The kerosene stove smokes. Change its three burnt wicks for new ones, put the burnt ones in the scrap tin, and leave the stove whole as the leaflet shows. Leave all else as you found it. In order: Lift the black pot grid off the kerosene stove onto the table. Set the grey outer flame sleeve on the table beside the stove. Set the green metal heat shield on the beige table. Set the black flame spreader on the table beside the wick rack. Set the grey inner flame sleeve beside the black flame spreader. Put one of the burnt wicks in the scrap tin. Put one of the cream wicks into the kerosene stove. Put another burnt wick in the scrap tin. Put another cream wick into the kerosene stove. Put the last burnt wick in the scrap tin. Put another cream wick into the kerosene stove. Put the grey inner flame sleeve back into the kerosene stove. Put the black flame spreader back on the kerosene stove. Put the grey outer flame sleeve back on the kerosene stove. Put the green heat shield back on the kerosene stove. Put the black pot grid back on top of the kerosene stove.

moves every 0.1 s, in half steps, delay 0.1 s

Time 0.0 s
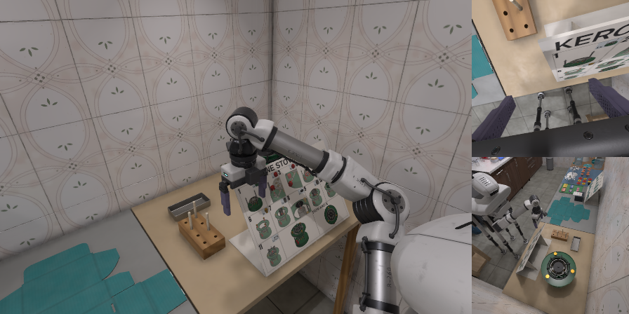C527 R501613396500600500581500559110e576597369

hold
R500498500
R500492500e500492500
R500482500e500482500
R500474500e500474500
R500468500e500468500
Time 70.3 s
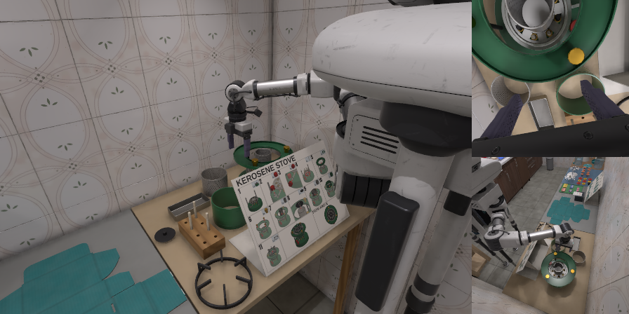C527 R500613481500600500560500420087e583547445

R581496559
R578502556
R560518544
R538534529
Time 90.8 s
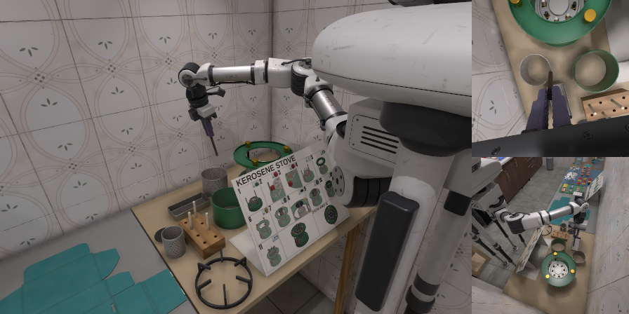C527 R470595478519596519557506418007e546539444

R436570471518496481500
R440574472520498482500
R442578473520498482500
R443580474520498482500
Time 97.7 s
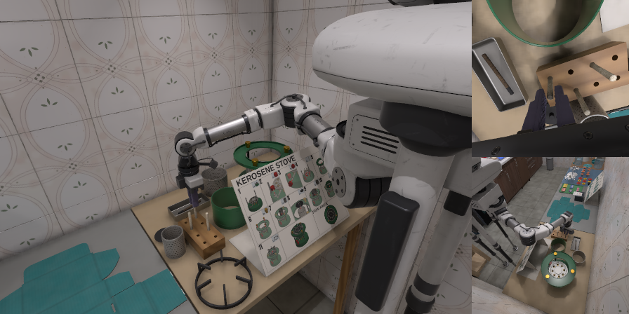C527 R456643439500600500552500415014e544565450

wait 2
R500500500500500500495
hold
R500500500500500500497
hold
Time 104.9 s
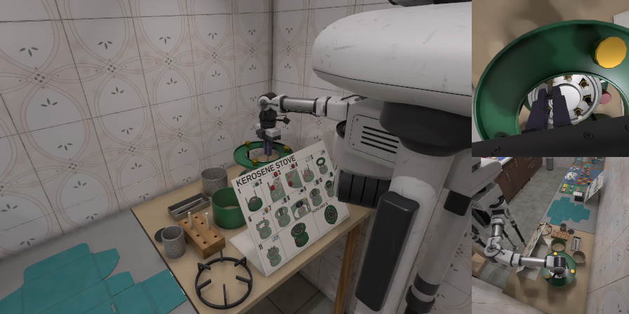C527 R529633507500600500552500415008e594569445

R500532500
R500522500
R501514498
R500510500
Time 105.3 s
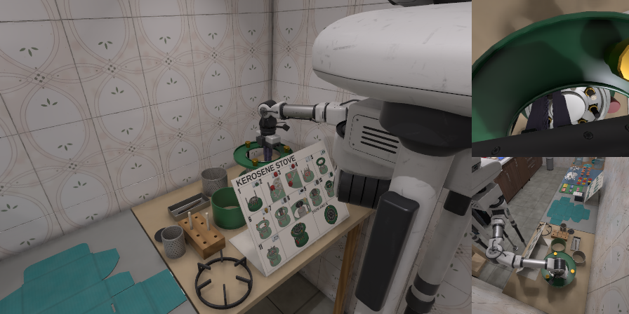C527 R529640507500600500552500415008e594572445

R500510500
R500508500
R500506500
hold
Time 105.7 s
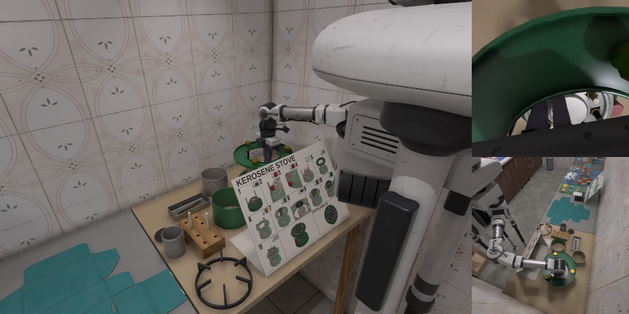C527 R529642507500600500552500415008e594573445

hold
R500500500
R502498501
R502496501
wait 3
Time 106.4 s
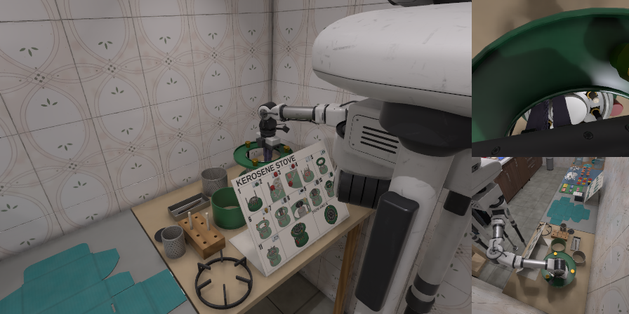C527 R529641508500600500552500415008e594573445

R500496500
R500490500
R500484500
R500482500
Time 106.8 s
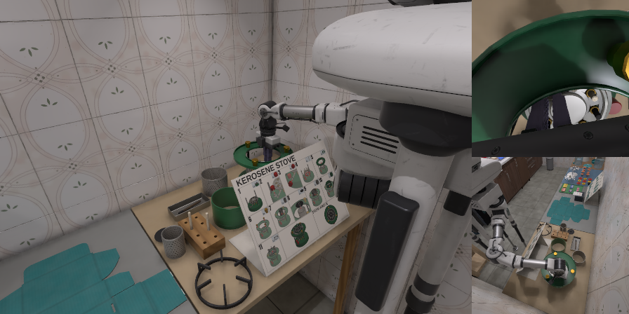C527 R529640508500600500552500415008e594573445

R500484500
R500488500
hold
R500498500
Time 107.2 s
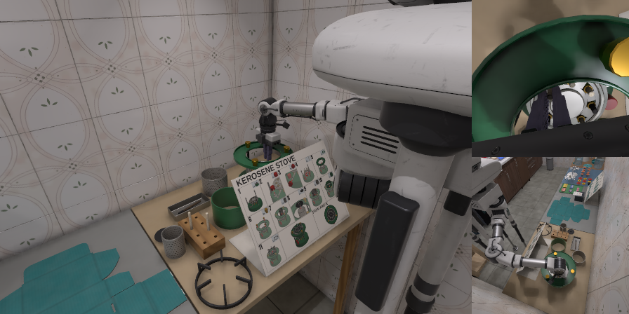C527 R529637508500600500552500415008e594571445

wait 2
R498504499
R498510499
R498516499
R500520500
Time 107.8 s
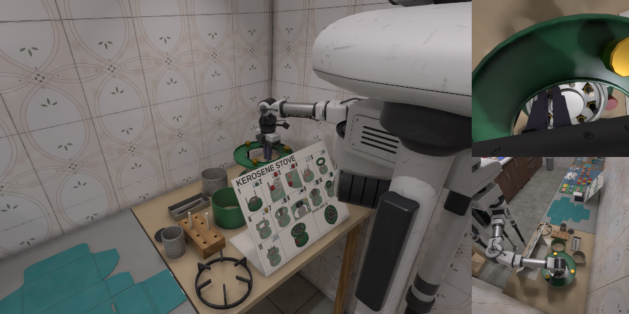C527 R529638507500600500552500415008e594571445

R500518500
R500512500
R500508500
R500508500
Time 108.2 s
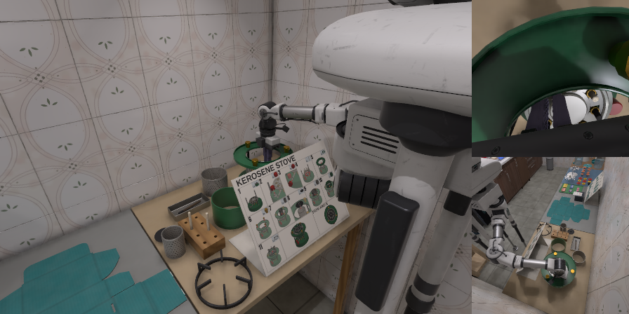C527 R529641507500600500552500415008e594573445

R500506500
R500508500
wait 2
R500504500
R500500500
hold
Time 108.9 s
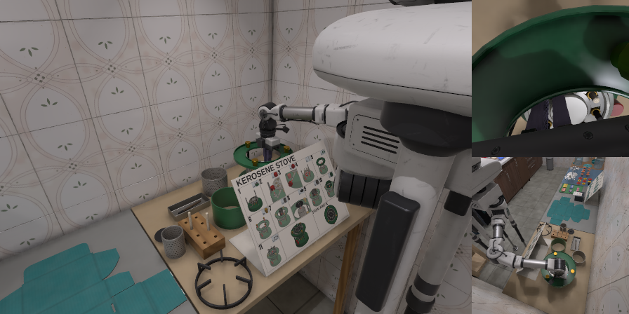C527 R529642507500600500552500415008e594573445

hold
R500498500500500500512
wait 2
R500500500
hold
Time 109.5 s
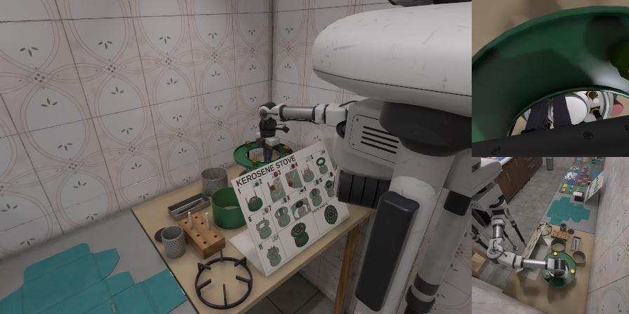C527 R529641507500600500552500415015e594573445

hold
hold
hold
R500488500
R500474500500500500504
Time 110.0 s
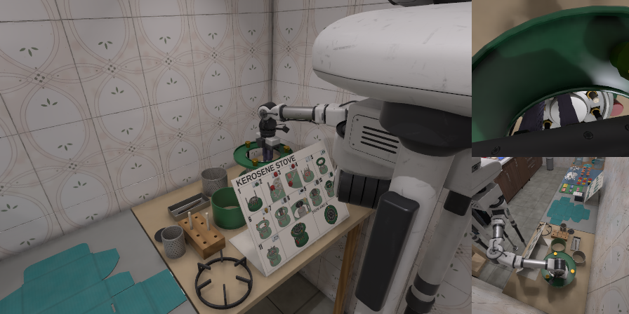C527 R529641507500600500552500415020e594573445

R501460498
R502458494500496500500
R500468487500484500500
R495484481500472500497
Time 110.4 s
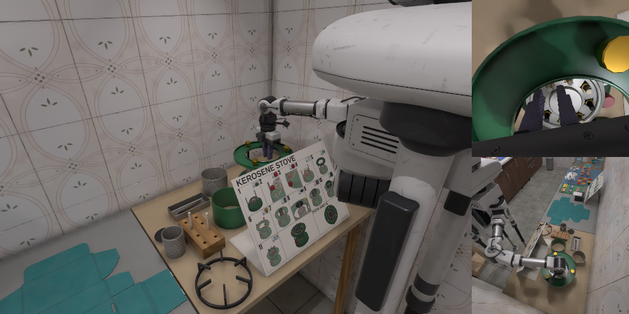C527 R529634507500600500553500415024e595569445

R495494475500466500500
R496496473500464500500
R497496472500464500507
R496498471500464500500
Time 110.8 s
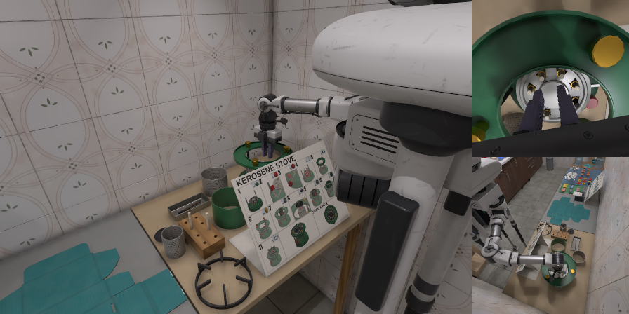C527 R528632502500600501572500430021e597568444

R496498471498466499500
R494498472498466499500
R494496472500464500500
R496496473499464502500
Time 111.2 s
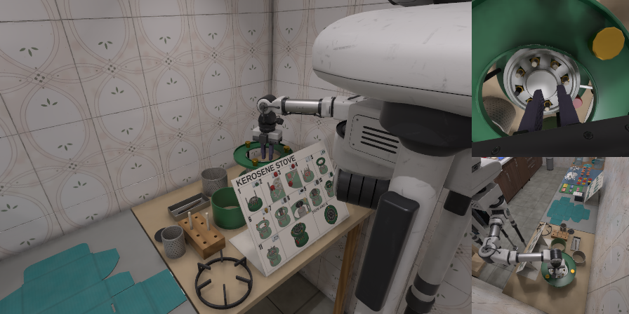C527 R527631496500600500587500452021e600567443

R496498473499466502500
R494500472500468500500
R495508478500472500500
R497518485500480500500
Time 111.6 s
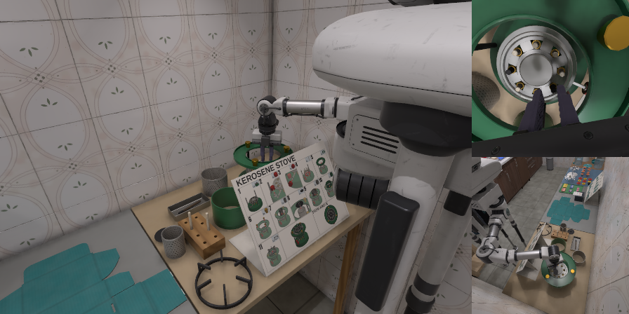C527 R526631490500600500597500476021e602567441

R500526490
R501524496498498499500
hold
R500504500500500500500
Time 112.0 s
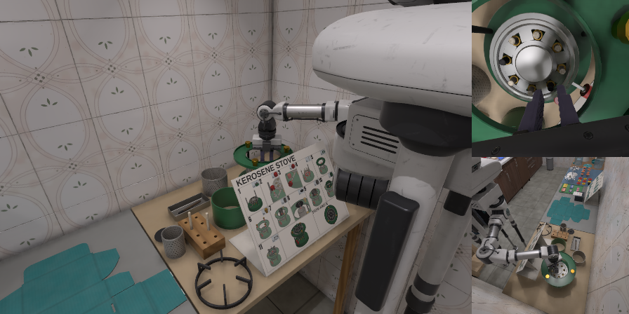C527 R526635487500600500599500485021e603569441

hold
hold
R500506500
R500512500
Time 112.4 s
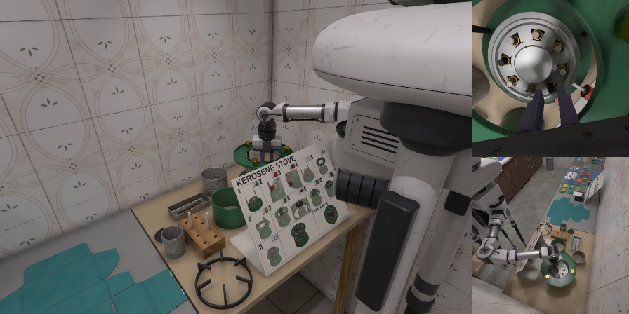C527 R526636487500600500599500485021e603569441

R500520500
R500524500
R500522500
R498516499
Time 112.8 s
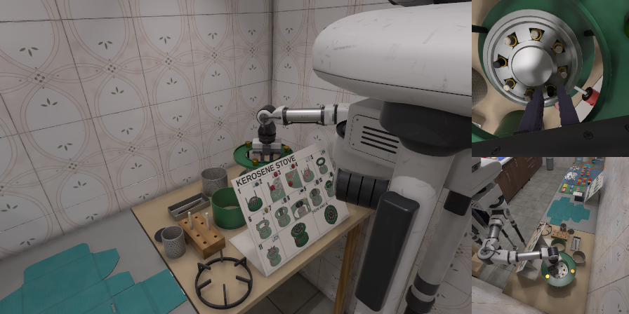C527 R526639487500600500599500485021e603571441

hold
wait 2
R500500500500500500494
hold
hold
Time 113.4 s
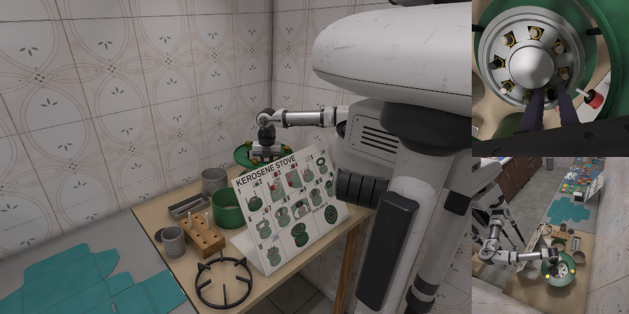C527 R525642487500600500599500485021e603572441

hold
R500500500500500500494
hold
R500500500500500500497
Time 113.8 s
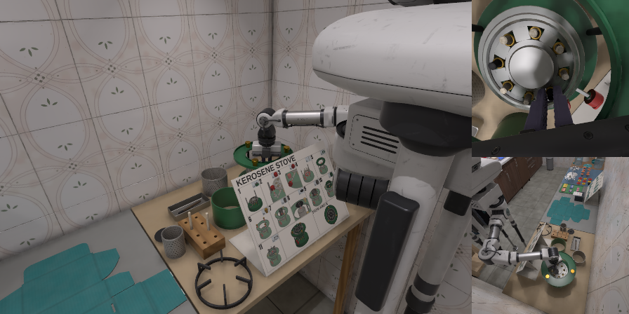C527 R525642487500600500599500485011e603572441

hold
R500500500500500500497
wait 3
R500498500
R500496500
